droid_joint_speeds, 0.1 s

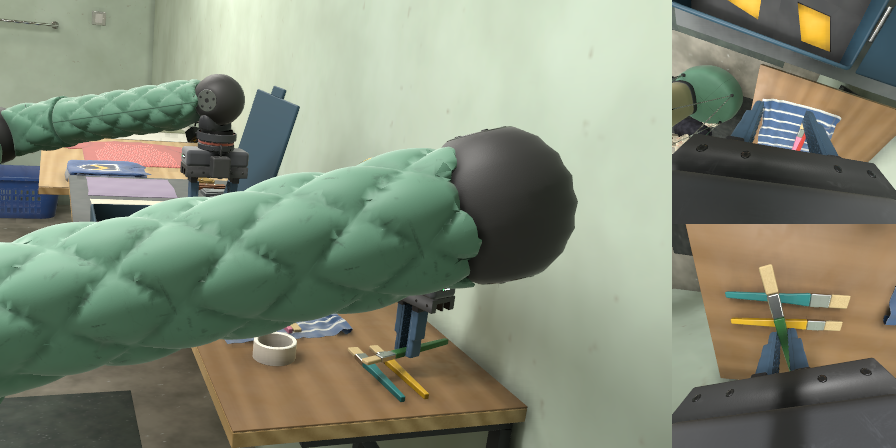R joints 111 23 -110 96 -72 76 52, 786 37 45, 0 0 -100, -26 97 0, 13. L joints 100 76 -82 121 101 -105 -43, 599 452 134, 0 0 -100, 100 0 0, 55. Torso joints 482. Camera 215 -846 476, 43 87 -24, 90 -41 11

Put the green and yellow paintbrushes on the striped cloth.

[-0.06, 0.00, 0.07, -0.02, -0.05, 0.06, -0.67, 0.89, 0.00, 0.09, 0.03, 0.01, 0.01, -0.04, -0.08, 0.46, 0.000]
